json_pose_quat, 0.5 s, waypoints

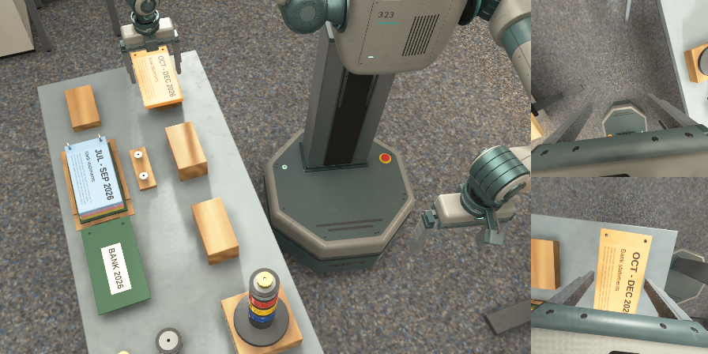R -24 -616 879, 0 0 -100, -20 98 0, 116. L 639 -27 1026, 0 0 -100, 0 -100 0, 128. Base. Camera 1058 -482 1986, -54 10 -84, 12 99 4
{"right": {"position": [-0.024, -0.616, 0.879], "rotation": [0.001, 0.099, -0.995, 0.001], "gripper": 0.116}, "left": {"position": [0.639, -0.027, 1.026], "rotation": [0.001, -1.000, 0.000, 0.001], "gripper": 0.128}, "base": [0.000, 0.000, 0.000]}

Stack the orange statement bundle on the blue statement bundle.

{"right": {"position": [-0.024, -0.616, 0.878], "rotation": [-0.002, 0.099, -0.995, -0.002], "gripper": 0.095}}
